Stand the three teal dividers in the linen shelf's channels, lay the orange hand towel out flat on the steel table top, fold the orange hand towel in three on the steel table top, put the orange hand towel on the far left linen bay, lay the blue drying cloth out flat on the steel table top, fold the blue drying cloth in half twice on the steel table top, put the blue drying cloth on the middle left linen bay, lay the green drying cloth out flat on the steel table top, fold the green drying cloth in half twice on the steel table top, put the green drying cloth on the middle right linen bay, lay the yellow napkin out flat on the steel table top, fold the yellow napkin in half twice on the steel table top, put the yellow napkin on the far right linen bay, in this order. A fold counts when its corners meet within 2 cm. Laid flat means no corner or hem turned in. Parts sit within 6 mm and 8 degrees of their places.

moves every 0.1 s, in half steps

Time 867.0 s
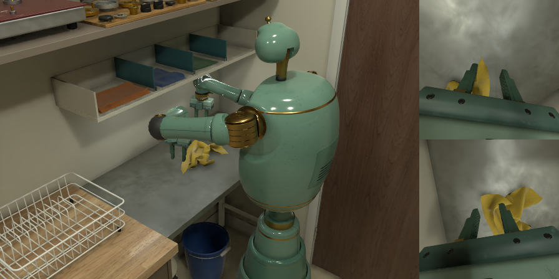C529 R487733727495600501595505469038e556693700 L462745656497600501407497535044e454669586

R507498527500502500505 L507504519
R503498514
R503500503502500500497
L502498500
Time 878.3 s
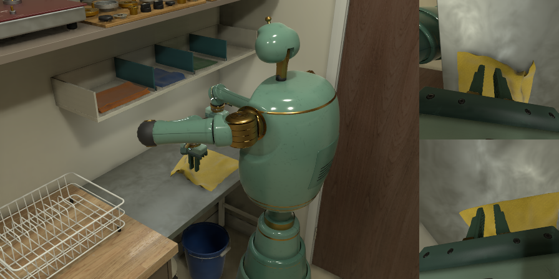C529 R505742712496600503579505439019e576708699 L481743631500600505421497562019e447665568

R529500491497502497500 L485498506
R510500498497502497504 L496500501500500502504
hold
R500500498500500500497
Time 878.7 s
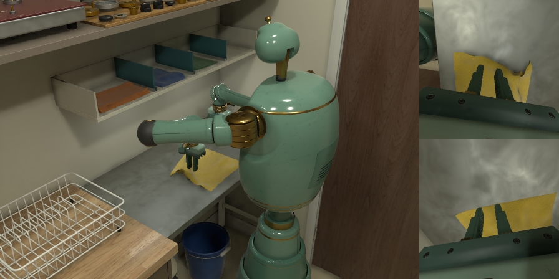C529 R509742711498600503579503438022e579707702 L479743632499600505421496562023e447665568

L502500500500500500497
hold
hold
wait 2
R511500493500500500504 L493500504500498500500
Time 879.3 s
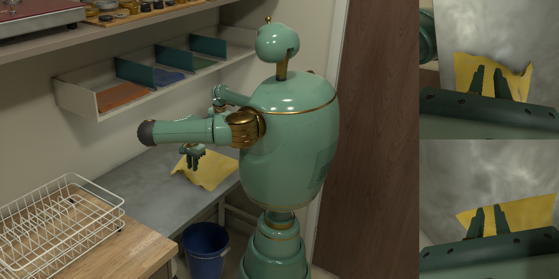C529 R509742710497600503579504438020e579707702 L479743632499600505421496562020e447665568

R521502484500500500503 L485502508500496500503
R531504476 L479504514498494500500
R542504469 L472504522498492500503
R549506465 L463506526498490500500
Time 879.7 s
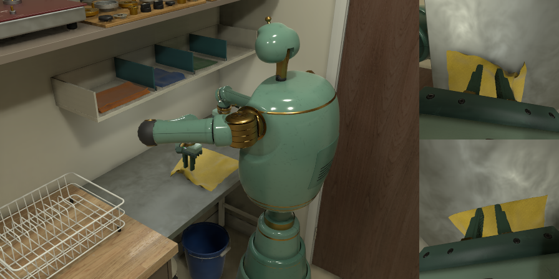C529 R515742706497600503579504438023e586708703 L474744635499600504419497558025e448665570

R552508462500500498504e549506500 L460508529499490502500
R554506459e549506498 L460508529499490502500
R554506459 L461506526500490502504
R551506464 L465506525500490502500
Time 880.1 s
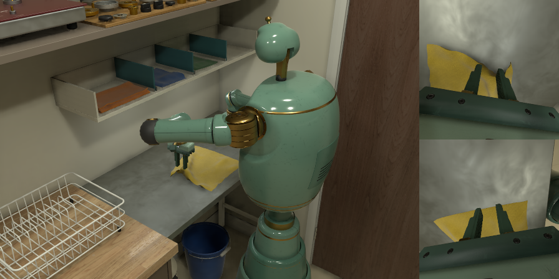C529 R527744697497600503579504438027e597709703 L465746641498600503414497552029e449667573

R545508468498500500503 L469506522499490502500
R535506475 L476504519
R524504481 L483502513500496500500
R514502488 L489502505
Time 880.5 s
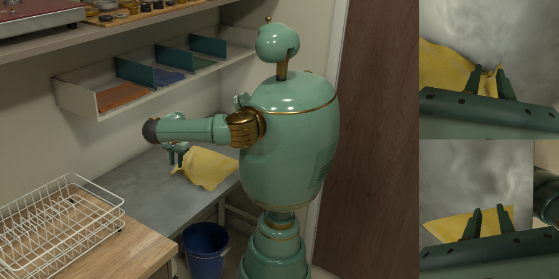C529 R534745692497600503579504438030e605709702 L460747645497600502412497547029e450668577

L496500501500498502504
hold
L502498500500500500497
hold
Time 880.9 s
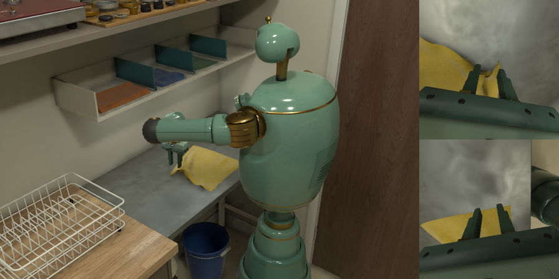C529 R535745692497600502579504438030e606709702 L459747645497600502412496547030e450668577

hold
hold
hold
R493500489500500500503e486508495 L499500502500504500500
R481500476500500498495e474510494 L497500503500506500500
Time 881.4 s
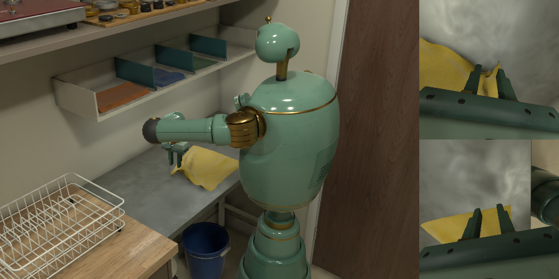C529 R534746691497600502579504438031e605710702 L459747646497600502412497548030e450668577

R472500462e461510493 L497500503500508500500
R464502449500500500488 L495500505500512498500
R462506440 L493500506500516498500
R461508436500500498496e441500496 L492500508500516498500
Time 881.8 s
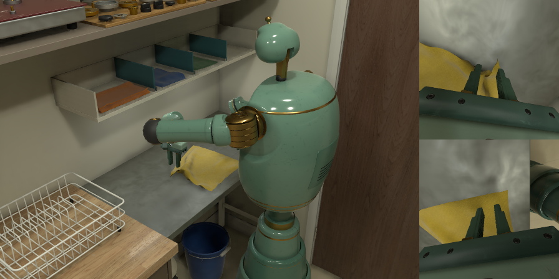C529 R527746680498600502579503438021e595712700 L458747647498600501417498555030e451669578

R460512434e440502491 L492500508500516500500
R458516434498500499496 L494502508500516500500
R458516432 L494502508498516499500
R458516434498500500497 L494502510498516499500
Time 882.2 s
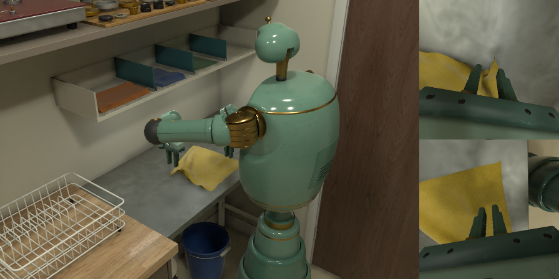C529 R518750666500600501579501438013e581713696 L456748649499600501424499565030e451670580

R459518436498500500500e451520455 L494502510500518498500
R461520438e454520450 L492504508500518500500
R463524437e459520446 L492508510500520500500
R464528439500498500490e465520443 L495512512500522500500
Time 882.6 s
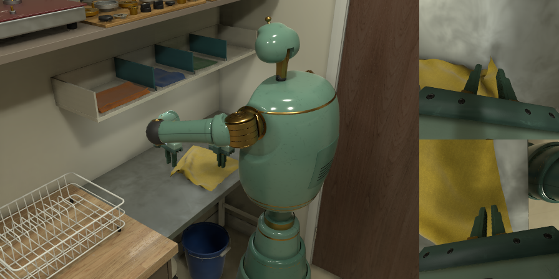C529 R510755652500600501579500438010e571717685 L454749651500600500434500575030e453671582

R467530444 L494516510500520500500
R471528452 L494518508500518502500
R480524462 L495514505500514502500
R487518472 L497508505500510500500
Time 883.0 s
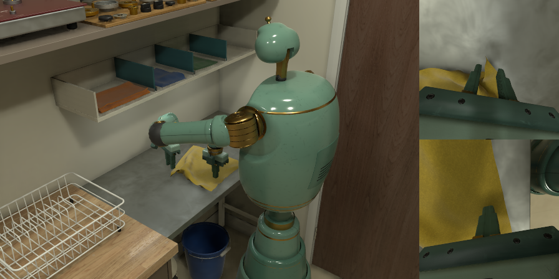C529 R503761641501600501579500439000e565720675 L453752653500600500445500583030e455674584

R494508485 L499504502
R499502494
hold
hold
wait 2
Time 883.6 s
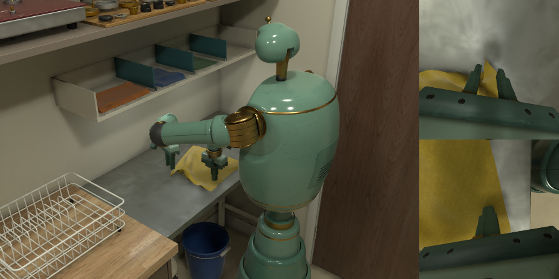C529 R502762639500600501579500439000e565720673 L453753653500600500447500584030e455675584

R502500500 L501500504500500500496
R502502500 L504500507500500500488
R500504500 L507502511
L509504512502500500491
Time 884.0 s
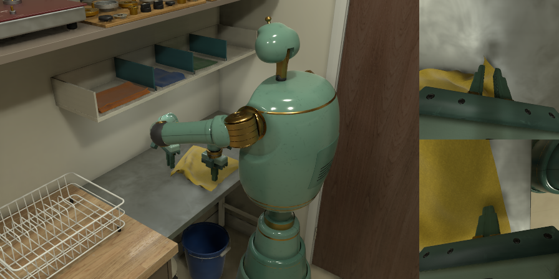C529 R503763639500600501579500439000e565720673 L453753654500600500447500584018e456675586

R500502500 L510508514
R500504500 L507510513
R502504500 L507512513
R502504500 L509512512500500502492
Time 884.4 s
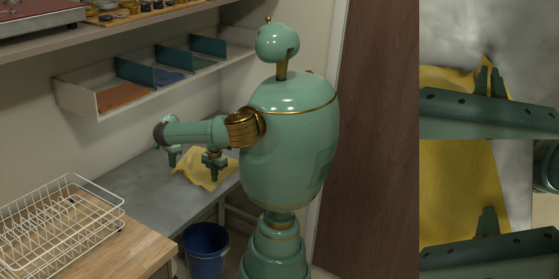C529 R502763640500600501579500439000e565721673 L455755657500600500447500585008e458677589

L506516509
L506518507
L503518503
L500518502
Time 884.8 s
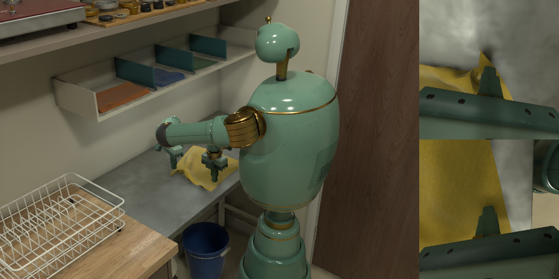C529 R503764640500600500579500439000e565721673 L456760659500600500446499584000e460679591

L500518502
L500516502500500500500
L500512502
L500508500
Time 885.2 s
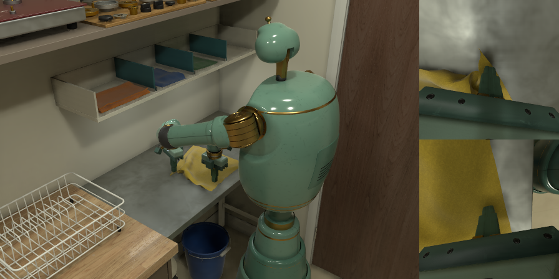C529 R503764640500600500579500439000e565721673 L456763659500600500447500585000e462682592

L502504500
hold
hold
hold
L496500501500502500500
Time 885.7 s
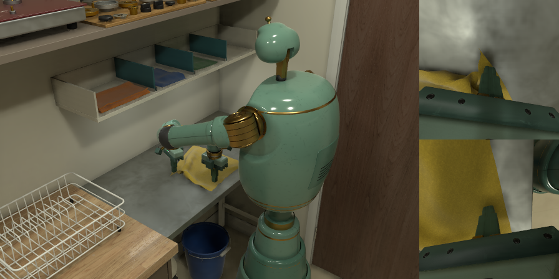C529 R503764640500600500579500439000e565721673 L456764659500600500447500585000e462682592

L493500504502506501500
L489500505502508501500
L485500506505510503500
L482502511505512503500
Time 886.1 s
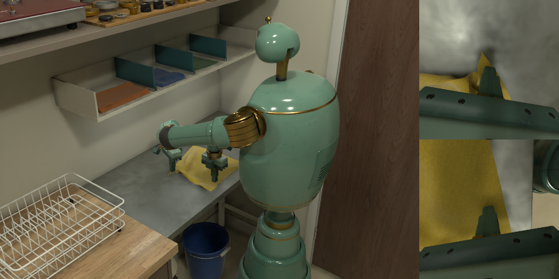C529 R503764640500600500579500439000e565721673 L454764660499600502452497587000e462682592

L480502511505512503500
L478500512507512504500
L478500512507512504500
L478500512507514504500
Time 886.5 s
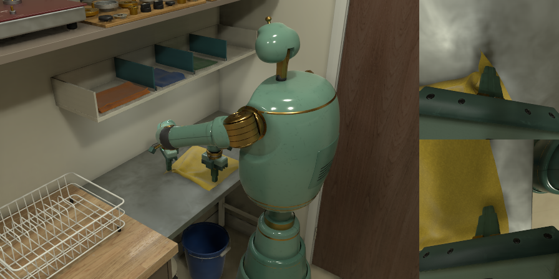C529 R503764640500600500579500439000e565721673 L449764663497600507460493591000e463683592

L481502513509514504500
L481502515509512504500
L481502513507512502500
L482502511507512502500
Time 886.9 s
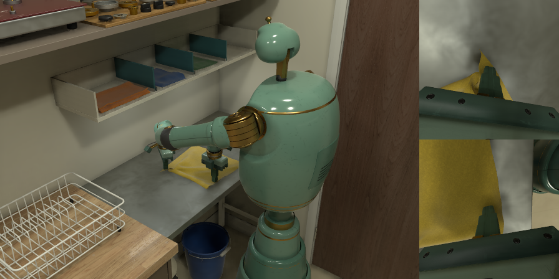C529 R503764639500600501579500439000e565721673 L445763666496599513469487594000e463684593

L484502510507510502500
L485502508505508503500
L491502506502506501500
hold
